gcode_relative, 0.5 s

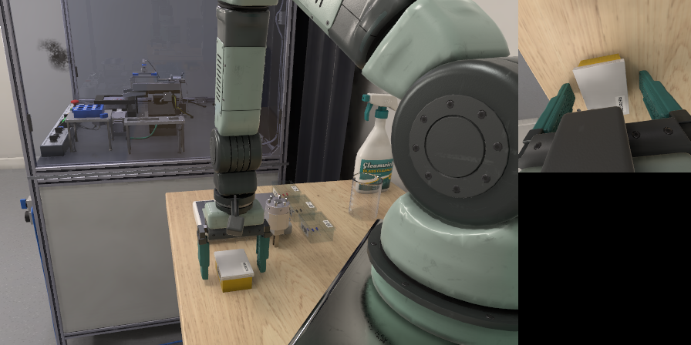R 354 -211 25, 0 0 -100, -71 -71 0, 94. Camera 4 327 465, 46 -81 -37, -86 -50 4

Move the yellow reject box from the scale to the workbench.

G91 G1 X-0.2 Y1.3 Z65.6
